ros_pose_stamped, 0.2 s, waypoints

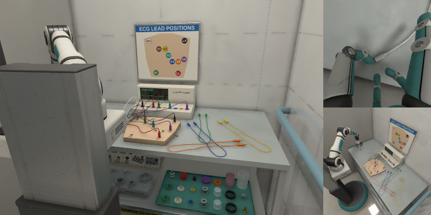R 528 457 40, 0 0 -100, -83 56 0, 40, tips 0 -28 133, 113 -37 129, 16 23 133, -17 22 133, -112 -37 129. Base. Camera -583 -429 570, 91 22 -35, 23 -97 -3
pose: {position: {x: 0.5279, y: 0.4574, z: 0.0400}, orientation: {x: -0.469, y: 0.883, z: -0.001, w: 0.000}}
gripper: {position: 0.0398}
thumb: {thumb_x: 0.0000, thumb_y: -0.0279, thumb_z: 0.1327}
index: {index_x: 0.1128, index_y: -0.0367, index_z: 0.1290}
middle: {middle_x: 0.0162, middle_y: 0.0228, middle_z: 0.1327}
ring: {ring_x: -0.0165, ring_y: 0.0223, ring_z: 0.1330}
little: {little_x: -0.1121, little_y: -0.0367, little_z: 0.1294}
base: {forward: 0.0000, left: 0.0000, turn_left: 0.000}

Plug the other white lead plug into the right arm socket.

pose: {position: {x: 0.5193, y: 0.4503, z: 0.0150}, orientation: {x: -0.467, y: 0.884, z: -0.001, w: 0.001}}
gripper: {position: 0.0303}
thumb: {thumb_x: 0.0000, thumb_y: -0.0230, thumb_z: 0.1327}
index: {index_x: 0.1131, index_y: -0.0369, index_z: 0.1295}
middle: {middle_x: 0.0132, middle_y: 0.0188, middle_z: 0.1327}
ring: {ring_x: -0.0136, ring_y: 0.0184, ring_z: 0.1330}
little: {little_x: -0.1124, little_y: -0.0368, little_z: 0.1291}
base: {forward: 0.0004, left: 0.0000, turn_left: 0.000}
